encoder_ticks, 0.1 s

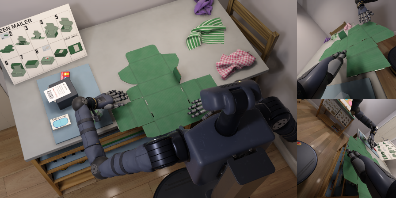R joints -8 36 -12 131 65 -78 -53, 323 -142 803, 11 9 -99, 7 99 10, 30, tips 56 104 74, 27 144 97, 5 154 102, -18 145 97, -40 123 85. L joints 21 42 -9 82 88 -85 -67, 503 313 809, -1 -19 -98, -33 93 -18, 30, tips 55 -104 74, 27 -143 97, 4 -153 102, -17 -145 97, -40 -123 85. Torso joints 670. Base. Camera -342 435 2307, 48 -18 -86, -35 -94 0
1957,2458,1912,3538,2788,1156,1450,30,56,104,74,27,144,97,5,154,102,-18,145,97,-40,123,85,2285,2526,1951,2982,3051,1080,1288,30,55,-104,74,27,-143,97,4,-153,102,-17,-145,97,-40,-123,85,670,0,0,2048

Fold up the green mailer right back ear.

1958,2459,1912,3537,2790,1156,1450,29,56,104,74,27,144,96,5,153,102,-18,144,98,-40,123,85,2312,2521,1941,2942,3044,1075,1266,30,56,-104,75,27,-143,97,4,-153,102,-17,-145,97,-40,-123,85,670,0,0,2048
